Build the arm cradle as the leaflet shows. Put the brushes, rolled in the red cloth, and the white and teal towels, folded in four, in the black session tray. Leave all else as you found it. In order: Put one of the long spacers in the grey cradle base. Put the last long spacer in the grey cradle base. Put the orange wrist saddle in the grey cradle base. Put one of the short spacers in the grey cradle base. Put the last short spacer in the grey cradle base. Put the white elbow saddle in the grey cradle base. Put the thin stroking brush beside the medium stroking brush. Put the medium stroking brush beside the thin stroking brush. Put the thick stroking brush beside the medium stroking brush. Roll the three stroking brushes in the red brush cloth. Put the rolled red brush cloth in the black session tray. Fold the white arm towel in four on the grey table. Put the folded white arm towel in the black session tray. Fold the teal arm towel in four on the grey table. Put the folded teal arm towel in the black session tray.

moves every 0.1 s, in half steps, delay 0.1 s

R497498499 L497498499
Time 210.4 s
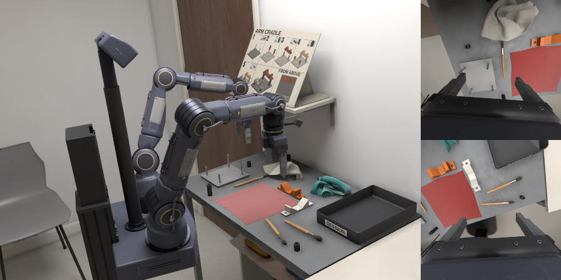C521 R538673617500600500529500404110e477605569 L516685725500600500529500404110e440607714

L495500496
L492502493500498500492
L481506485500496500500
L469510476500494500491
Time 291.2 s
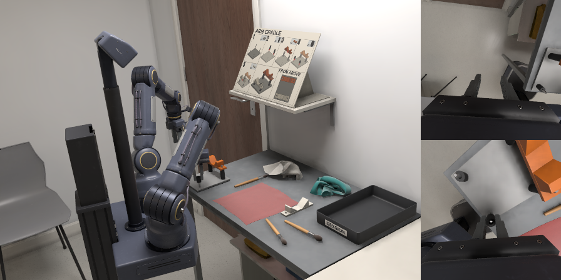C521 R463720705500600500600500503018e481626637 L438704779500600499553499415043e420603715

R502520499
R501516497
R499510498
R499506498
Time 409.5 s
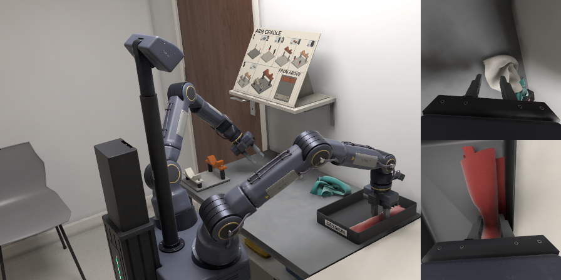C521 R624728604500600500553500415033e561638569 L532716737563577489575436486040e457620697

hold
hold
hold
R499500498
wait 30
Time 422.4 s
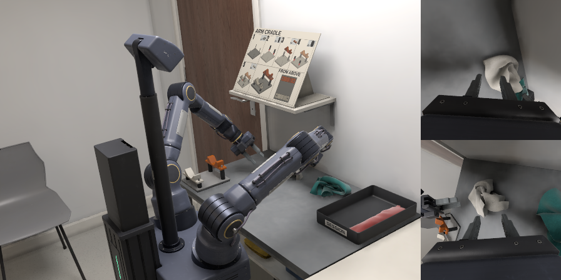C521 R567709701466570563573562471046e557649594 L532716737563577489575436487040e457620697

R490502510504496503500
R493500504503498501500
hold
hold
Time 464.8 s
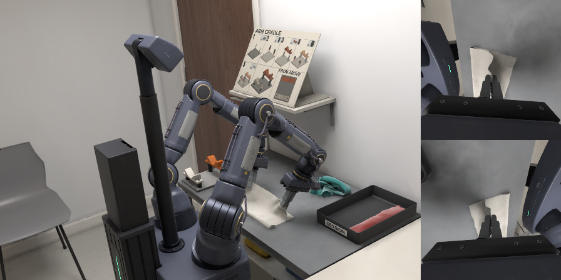C521 R545719630448585504424456452002e526617598 L517718674473589463576544548002e479616675

R507524505491502514500 L506522503491500512500
R506522503491500514500 L505524502493500513500
R505522502493500513500 L504524500493500513500
R503518501494500510500 L503520501492500511500
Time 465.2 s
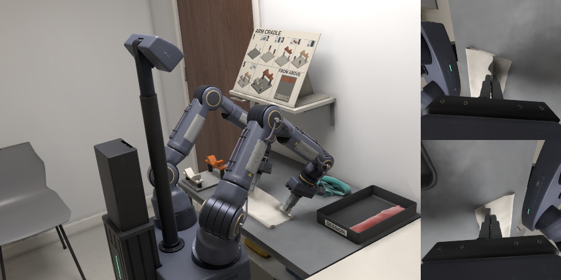C521 R547724631440580499429446455002e532625603 L519724674464583457571554545002e487624678

R502514499495500507500 L501516502493500508500
R502508499497500506500 L500510500497500506500
R499506498497500504500 L500504500
R499502498
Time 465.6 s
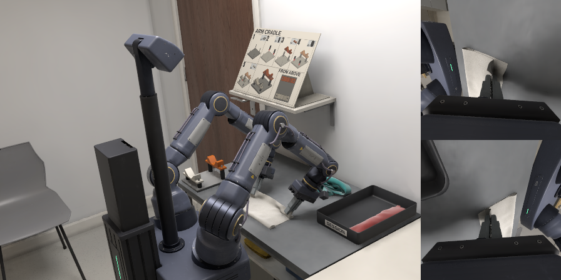C521 R547727631435576496432440457002e535629605 L520727675459579454568560543002e490628679

hold
hold
hold
R499498498500500500507 L497496499498500501515
R499496498500500500512 L498496501498500501512
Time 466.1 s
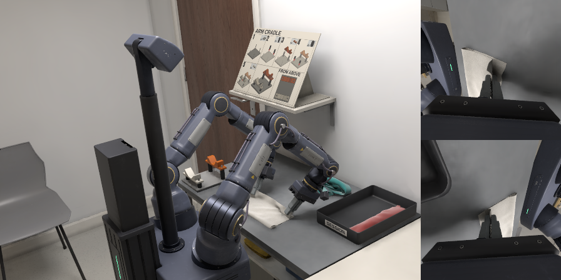C521 R547727631435576496432440458002e535629605 L520727675459579454568560542002e490628680

L500496500
L500496500
L498496501
hold
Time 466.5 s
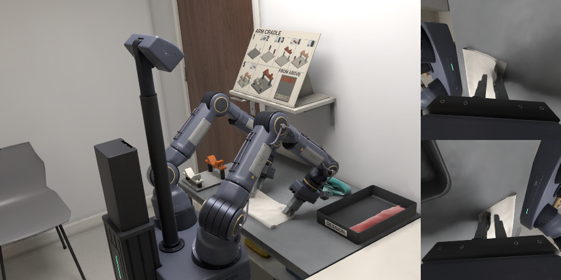C521 R547727631435576496432440458014e535629605 L520727675459578453568560542014e490628680

R500496500 L500496500
R503494501 L504496503
R508490502 L507492505
R514488504 L511488508
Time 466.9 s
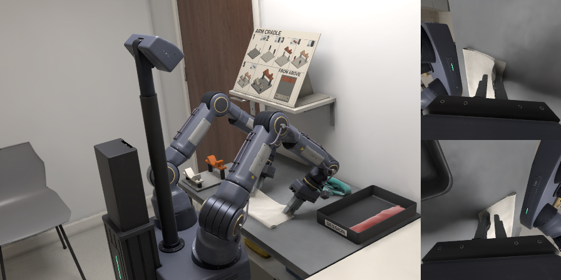C521 R548726632435576496432440458014e535629605 L521726676459579453568560542014e490628680

R517486507500498500500 L514486509501500497500
R517482507502496499505 L515484510499498494503
R512482505504492498500 L509484509496496488500
R505482502506486494500 L505488509495496482506
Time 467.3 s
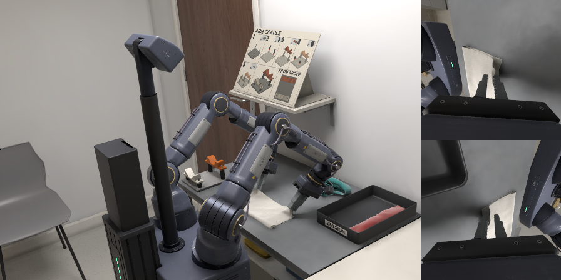C521 R552722633436577494433441455014e536629605 L524723679464580452570558542017e489627681

R497482499508480493500 L500490504493494479500
R493482499510476493504 L498490501492494477500
R493482499510474493500 L499488503491494475500
R493482499510474493500 L500488504491492475505
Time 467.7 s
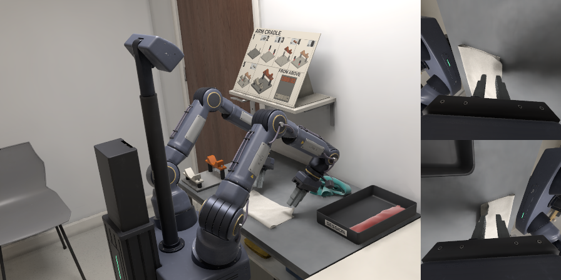C521 R551719633442581489440448440022e533626604 L524721680480582446577547543020e481623685

R493482499510476493500 L498488505494492476500
R491482500510476493505 L497488504494494476500
R491482500510474493500 L497486504491494475500
R491486500510474493500 L497484506491494475506
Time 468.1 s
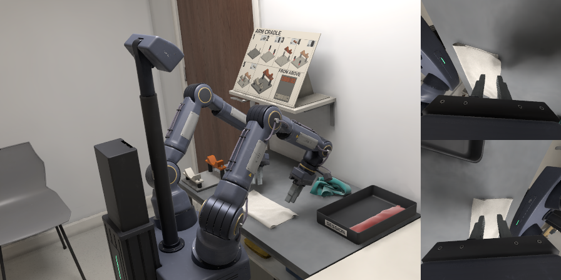C521 R550715634449585485450456425027e529621602 L524718681498580441583535544025e472620688

R490488503510476493500 L496480509491494475500
R488490504510476493504e477486499 L495476512492492477503
R484496504510476493500 L496474514492492477500
R480498506511474492500 L494470514493494474504
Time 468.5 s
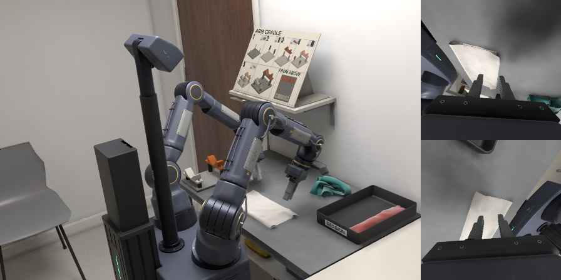C521 R547713635457589482463465414031e524618601 L523713684516575436585522547034e463617691

R481498508511474492500 L494470514493494474500
R481498508509476491504 L493472513492494477503
R481498508510476493500 L494472514492494477500
R481498508510474493500 L495472512492494477500
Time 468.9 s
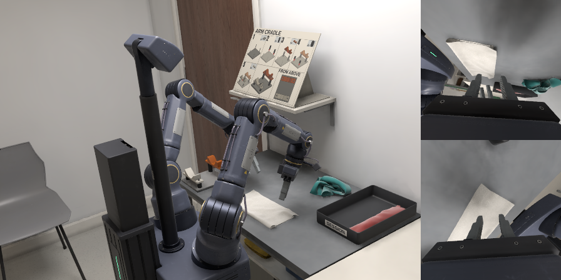C521 R543713637466592482479474406035e519615600 L522707688532567433586509550041e455616693

R483498507510474493500 L496476509494494480500
R483498507510476493504 L498482508494496485503
R483498507511476492500 L500488504496498488500
R483500507510476493500 L500492500497498495500
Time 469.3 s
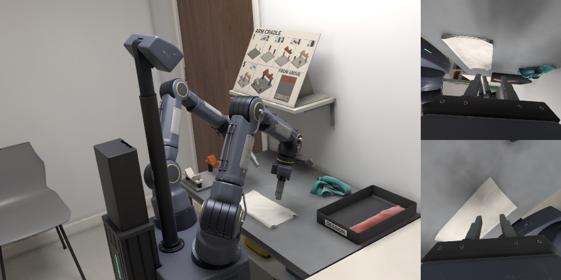C521 R539713639476596483496482402039e515612597 L522703690542560432585500553044e450616694

R483498507510476493500
R481496508510474493504 L499498498500500500500
R481496508510474493500
R482496509511476492500
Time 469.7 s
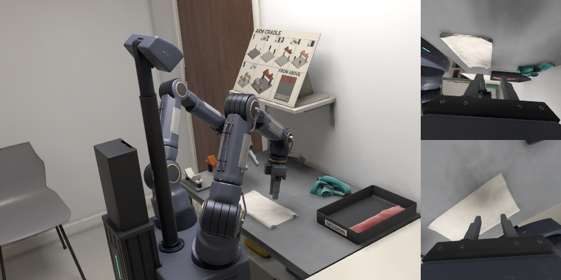C521 R536713641484598486515489402043e512609595 L521703690543559432585500553044e450616694

R484496509511476492500
R482496509510474493503
R481498508510476493500
R481496508510476493500
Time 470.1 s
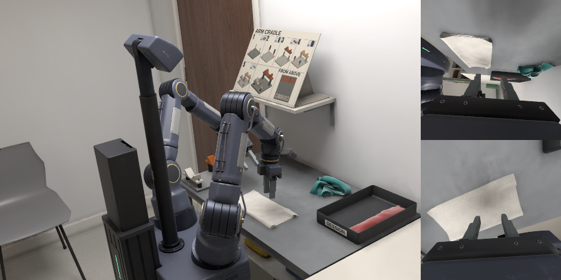C521 R532712644492599492533495406046e509607592 L521703690543559432585500553044e450616694

R481496508510476493500
R484496509510478493503
R487496509508480493500
R490496507506484494500
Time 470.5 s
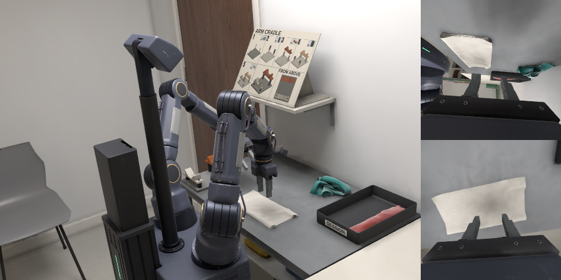C521 R529712646499600498549499413049e506605590 L521703690543559432585500553044e450616694

R492498502505490497500
R496500500504494498500
hold
hold
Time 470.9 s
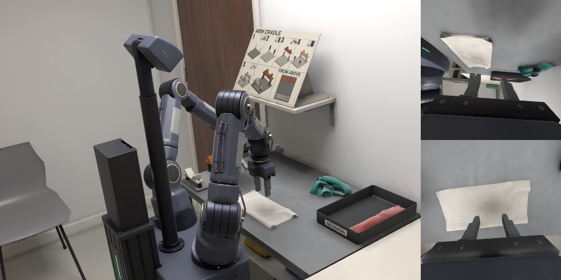C521 R528712647500600500553500415049e506604589 L521703690543559432585500553044e450616694

hold
R499500498
R497504499
R498508501
R499510503
R497514504
